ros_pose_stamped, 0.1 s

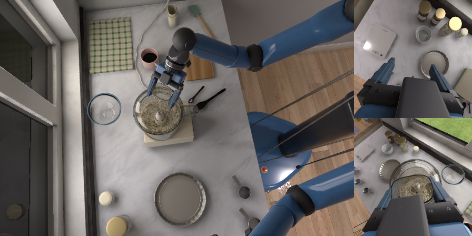R 713 -104 384, 44 55 -71, 78 -63 0, 81. L 619 433 334, 39 16 -91, 37 -93 0, 94. Camera 700 232 1264, -4 -28 -96, -99 14 0
right_pose: {position: {x: 0.7130, y: -0.1045, z: 0.3841}, orientation: {x: -0.833, y: -0.400, z: -0.346, w: 0.165}}
right_gripper: {position: 0.0811}
left_pose: {position: {x: 0.6195, y: 0.4333, z: 0.3343}, orientation: {x: -0.959, y: -0.186, z: -0.211, w: 0.041}}
left_gripper: {position: 0.0940}

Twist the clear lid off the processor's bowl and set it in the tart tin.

right_pose: {position: {x: 0.7084, y: -0.0673, z: 0.3836}, orientation: {x: -0.838, y: -0.389, z: -0.348, w: 0.160}}
right_gripper: {position: 0.0712}
left_pose: {position: {x: 0.6191, y: 0.4337, z: 0.3344}, orientation: {x: -0.959, y: -0.187, z: -0.211, w: 0.040}}
